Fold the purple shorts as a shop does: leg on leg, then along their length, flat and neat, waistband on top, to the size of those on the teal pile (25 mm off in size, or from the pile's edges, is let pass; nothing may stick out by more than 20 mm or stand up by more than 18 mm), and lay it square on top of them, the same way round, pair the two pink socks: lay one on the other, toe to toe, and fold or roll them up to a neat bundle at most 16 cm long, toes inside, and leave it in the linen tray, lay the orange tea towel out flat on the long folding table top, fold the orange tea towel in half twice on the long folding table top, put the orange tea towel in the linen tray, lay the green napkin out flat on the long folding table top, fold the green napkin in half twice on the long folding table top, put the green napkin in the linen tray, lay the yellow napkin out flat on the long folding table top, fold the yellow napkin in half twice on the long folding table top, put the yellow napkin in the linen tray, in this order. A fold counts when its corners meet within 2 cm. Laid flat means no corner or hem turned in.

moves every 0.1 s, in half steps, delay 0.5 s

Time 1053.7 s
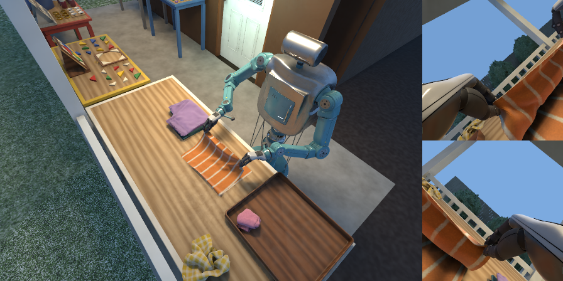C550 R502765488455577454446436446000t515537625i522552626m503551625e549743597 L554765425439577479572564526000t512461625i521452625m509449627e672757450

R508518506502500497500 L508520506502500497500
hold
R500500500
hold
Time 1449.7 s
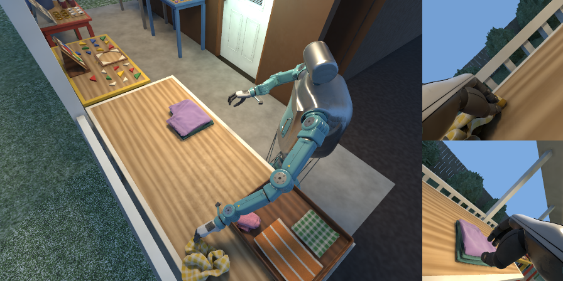C550 R544745534448585497415447494026t515526624i521567626m504567625e631736595 L492787329463590479577543547000t515459625i523449626m504449625e587718372

L510472507498498499500
L511470508
L511468508499500502500
L512468507499502504500
L511468506498500506500
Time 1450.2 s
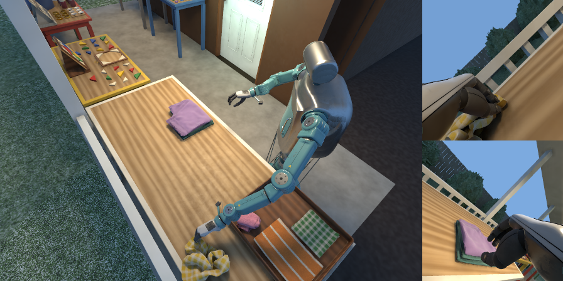C550 R544745534448585497415447494026t515526624i521567626m504567625e631736595 L492784329463590478577543547000t515459625i522449626m504450625e589715368

L512470504
L512470504498500503500
L509476502498500503500
L507486500
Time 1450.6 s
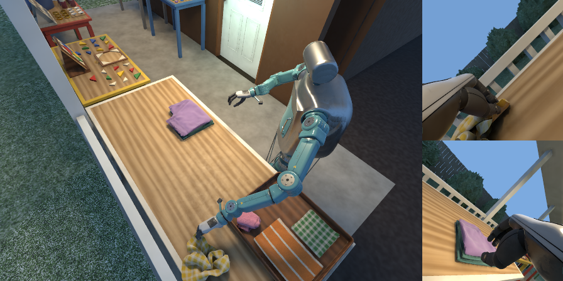C550 R544745534448585497415447494026t515526624i521567626m504567625e631736595 L495778331463590477577544547000t514459625i520449626m504450625e594709363

L503494500
L500498500
hold
hold
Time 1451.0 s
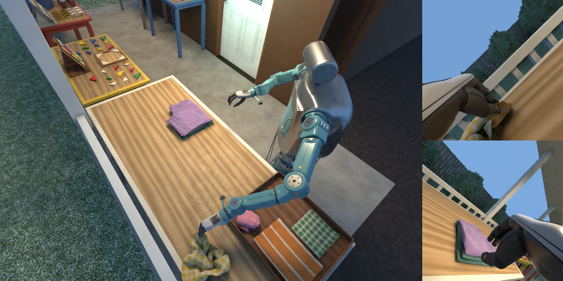C550 R544745534448585497415447494026t515526624i521567626m504567625e631736595 L497772332460588476575547546000t514459625i520449626m504450625e598704360

hold
hold
hold
Le508514499
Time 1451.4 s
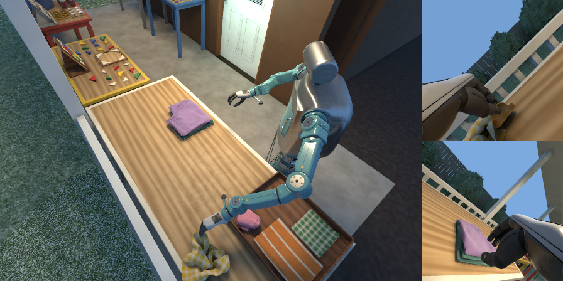C550 R544745534448585497415447494026t515526624i521567626m504567625e631736595 L497770332459588475575547546000t514459625i520449626m504450625e598704359

Le514524501
Le516526502
Le515526504
Le514530505
Le514530505
Le514534508
Le513538512
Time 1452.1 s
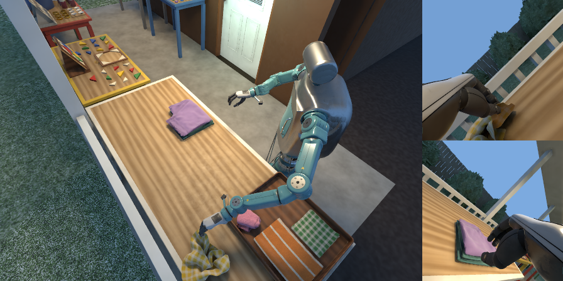C550 R544745534448585497415447494026t515526624i521567626m504567625e631736595 L497770332460588476575547546000t514459625i520449626m504450625e600707359

Le514540515
L500500500499500502500e511540518
Le510542520
Le508544523
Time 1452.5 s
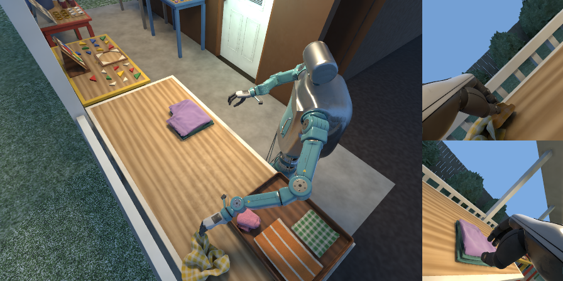C550 R544745534448585497415447494026t515526624i521567626m504567625e631736595 L497770332460588475575547546000t514459625i520449626m504450625e603714360

Le505546526
Le503542530
Le500530523
hold
